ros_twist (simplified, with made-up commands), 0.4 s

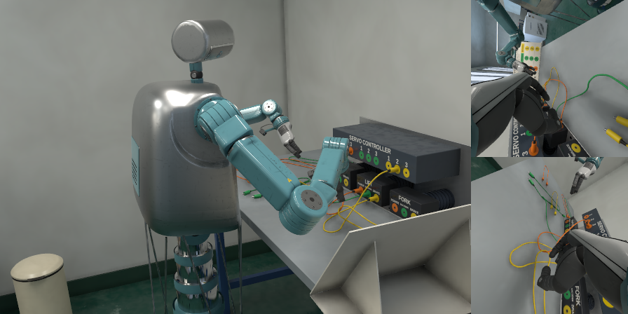R 447 -163 111, 23 -8 -97, 30 95 0, 13, tips 17 27 107, 17 66 108, 6 44 74. L 485 191 159, 53 -21 -83, 37 93 0, 12, tips 17 -28 106, 17 -67 108, 7 -43 75. Base. Camera -266 -1389 653, 29 92 -26, 95 -32 -7

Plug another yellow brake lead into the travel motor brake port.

right_twist: {linear: {x: 0.000, y: 0.000, z: 0.000}, angular: {x: 0.00, y: 0.00, z: 0.00}}
right_gripper: {position: 0.013}
right_thumb: {thumb_x: 0.000, thumb_y: 0.000, thumb_z: 0.000}
right_index: {index_x: 0.000, index_y: 0.000, index_z: 0.000}
right_middle: {middle_x: 0.000, middle_y: 0.000, middle_z: 0.000}
left_twist: {linear: {x: 0.000, y: 0.000, z: 0.000}, angular: {x: 0.00, y: 0.00, z: 0.00}}
left_gripper: {position: 0.012}
left_thumb: {thumb_x: 0.000, thumb_y: 0.000, thumb_z: 0.000}
left_index: {index_x: 0.000, index_y: 0.000, index_z: 0.000}
left_middle: {middle_x: 0.000, middle_y: 0.000, middle_z: 0.000}
cmd_vel: {linear: {x: -0.043, y: 0.126}, angular: {z: -0.250}}
